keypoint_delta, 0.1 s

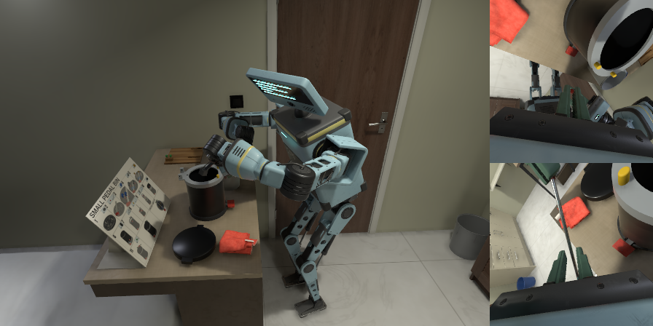R -25 693 1091, 0 71 -70, -82 40 40, 20. L -95 625 1009, 13 85 51, -41 -42 81, 7. Base. Camera 1773, -2 50 87, 100 5 0

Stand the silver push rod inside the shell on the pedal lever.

R499484516501500500501500500 L500500500503502495498497506 B500500500
